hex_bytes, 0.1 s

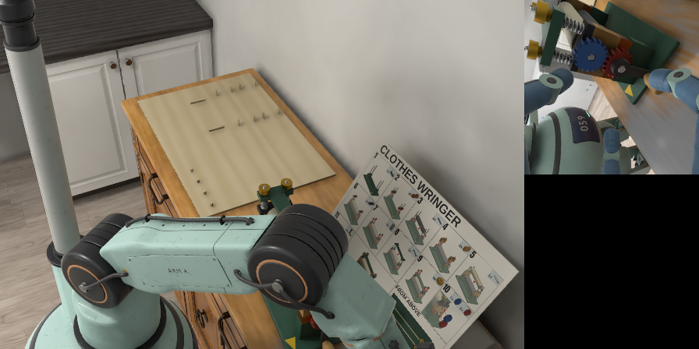R 167 913 552, -32 42 85, 9 91 -41, 76, tips 0 -47 147, 40 23 147, -40 23 147. Base. Camera 1061, 0 67 74, 100 -1 0

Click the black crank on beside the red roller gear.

7FE7F47FB7F58068055E68008008008008008007FD80C801800800800
